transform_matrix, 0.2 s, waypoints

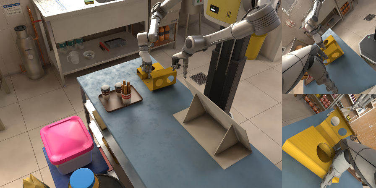R 509 -255 26, 26 -5 -96, 27 96 3, 77, tips 8 -12 132, 17 116 133, 7 47 82, -11 44 71. L 509 49 197, 17 15 -97, 16 97 17, 71, tips 9 10 133, 16 -107 136, 7 -47 81, -11 -43 71. Base. Camera 1440 805 1055, -49 -58 -66, -76 65 0
right matrix: -0.927 0.267 0.265 0.509 0.264 0.963 -0.047 -0.255 -0.267 0.026 -0.963 0.026; gripper: 0.077; thumb: 0.008 -0.012 0.132; index: 0.017 0.116 0.133; middle: 0.007 0.047 0.082; ring: -0.011 0.044 0.071
left matrix: -0.973 0.156 0.169 0.509 0.181 0.972 0.148 0.049 -0.141 0.175 -0.974 0.197; gripper: 0.071; thumb: 0.009 0.010 0.133; index: 0.016 -0.107 0.136; middle: 0.007 -0.047 0.081; ring: -0.011 -0.043 0.071
base: 0.000 0.000 0.000

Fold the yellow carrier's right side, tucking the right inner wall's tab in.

right matrix: -0.930 0.267 0.254 0.508 0.261 0.964 -0.058 -0.257 -0.260 0.012 -0.965 0.014; gripper: 0.062; thumb: 0.009 -0.007 0.134; index: 0.016 0.114 0.133; middle: 0.006 0.048 0.085
left matrix: -0.973 0.156 0.168 0.509 0.181 0.972 0.149 0.049 -0.140 0.176 -0.975 0.196; thumb: 0.009 0.009 0.133; index: 0.016 -0.112 0.134; ring: -0.011 -0.044 0.071
base: 0.000 0.000 -0.001
